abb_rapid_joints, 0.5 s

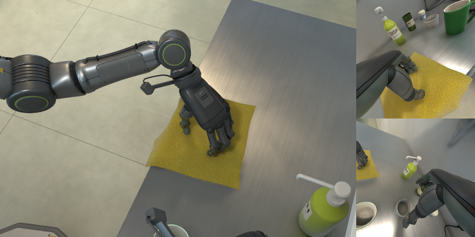R joints 35 23 119 22 -113 20, 644 -296 220, 0 0 -100, 100 0 0, 114, tips 18 -13 147, 25 124 148, 5 125 149, -15 125 145, -33 123 122. L joints 44 1 61 40 -84 -49, 724 37 19, -11 -8 -99, -42 91 -3, 65, tips 18 -14 148, 25 -97 149, 5 -97 149, -15 -98 145, -33 -100 130. Torso joints 860. Camera 526 -393 965, 16 47 -87, 93 -38 -3
T_ROB_R: MoveAbsJ [34.6,23.3,118.8,21.6,-113.3,19.9], vmax, fine, tool0;
T_ROB_R: g_MoveTo 114.2;
T_ROB_R: Set_thumb [17.7,-12.6,147.0];
T_ROB_R: Set_index [25.1,124.1,148.4];
T_ROB_R: Set_middle [4.7,124.6,149.1];
T_ROB_R: Set_ring [-14.9,125.1,144.7];
T_ROB_R: Set_little [-33.4,122.9,122.4];
T_ROB_L: MoveAbsJ [44.2,1.1,60.8,40.1,-83.6,-48.6], vmax, fine, tool0;
T_ROB_L: g_MoveTo 65.1;
T_ROB_L: Set_thumb [18.2,-14.4,147.9];
T_ROB_L: Set_index [24.6,-97.4,149.1];
T_ROB_L: Set_middle [4.6,-97.2,149.2];
T_ROB_L: Set_ring [-14.7,-97.5,144.5];
T_ROB_L: Set_little [-32.6,-99.9,130.1];
Set_torso [860.1];

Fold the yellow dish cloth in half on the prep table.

T_ROB_R: MoveAbsJ [34.7,23.4,118.7,21.6,-113.3,19.9], vmax, fine, tool0;
T_ROB_L: MoveAbsJ [45.7,1.1,57.4,41.1,-84.9,-52.2], vmax, fine, tool0;
T_ROB_L: g_MoveTo 66.7;
T_ROB_L: Set_thumb [18.2,-13.7,148.0];
T_ROB_L: Set_index [24.6,-96.8,149.1];
T_ROB_L: Set_middle [4.9,-100.2,150.7];
T_ROB_L: Set_ring [-14.7,-97.2,144.5];
T_ROB_L: Set_little [-32.9,-99.7,129.8];
